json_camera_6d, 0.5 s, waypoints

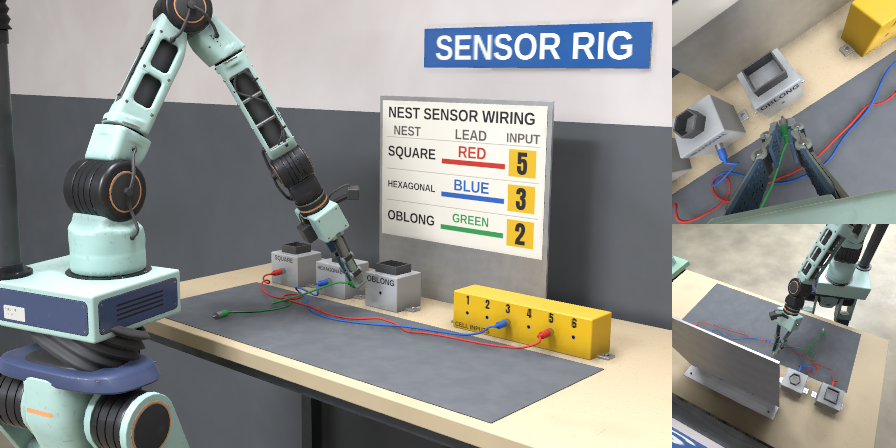R 38 108 1915, 44 78 44, 46 22 -86, 13. Base. Camera 517, 0 -98 -17
{"arm": {"position": [0.038, 0.108, 1.915], "rotation": [0.770, -0.580, 0.266, 0.462, 0.220, -0.859], "gripper": 0.013}, "base": [0.000, 0.000, 0.000]}

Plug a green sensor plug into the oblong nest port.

{"arm": {"position": [0.053, 0.129, 1.904], "rotation": [0.523, -0.791, 0.318, 0.677, 0.159, -0.718], "gripper": 0.000}, "base": [0.000, 0.000, 0.000]}
